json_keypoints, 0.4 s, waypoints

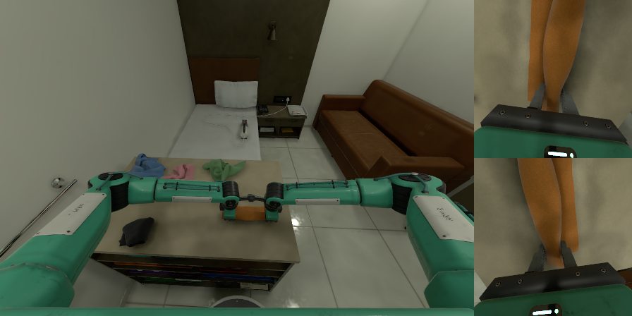R 507 -144 816, 10 0 -99, 99 -4 10, 31. L 513 29 816, 10 0 -100, -99 5 -10, 32. Base. Head 0 42. Camera 140 -1 1521, 74 0 -67, 0 -100 0
{"right": {"points": [494.6, -143.7, 935.6, 481.5, -142.6, 813.6, 532.4, -144.6, 818.8]}, "left": {"points": [501.1, 28.1, 935.2, 486.8, 29.8, 813.3, 538.3, 27.5, 818.2]}, "base": [0.0, 0.0, 0.000], "head": [0.001, 0.734]}

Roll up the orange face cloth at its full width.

{"right": {"points": [510.1, -143.7, 932.6, 473.6, -142.4, 814.0, 537.3, -144.9, 811.5]}, "left": {"points": [515.9, 28.1, 932.6, 478.1, 30.2, 814.1, 543.9, 27.3, 811.4]}, "head": [0.003, 0.734]}
